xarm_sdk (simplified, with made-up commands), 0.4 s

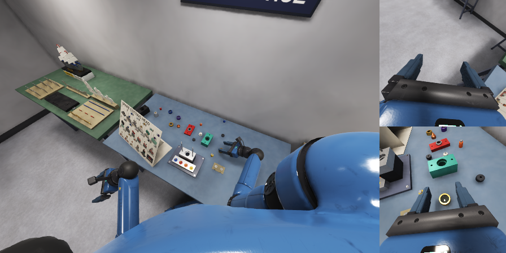R 450 -343 849, 66 52 -55, 62 -79 0, 61. L 320 365 1001, 0 82 -57, 100 0 0, 94. Base. Camera 102 -17 1646, 58 -14 -80, -24 -97 0
right.set_servo_cartesian([449.9, -343.2, 849.1, 179.9, -57.0, 38.4])
right.set_gripper_position(550)
left.set_servo_cartesian([320.2, 365.0, 1001.3, 179.6, -54.9, 90.2])
left.set_gripper_position(850)
base.move(0.0, 0.0, 0.0)

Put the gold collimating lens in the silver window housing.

right.set_servo_cartesian([448.7, -341.8, 824.1, 179.9, -56.7, 38.3])
left.set_servo_cartesian([320.4, 364.7, 1001.5, 179.6, -54.9, 90.2])
base.move(-0.1, -0.1, 0.0)
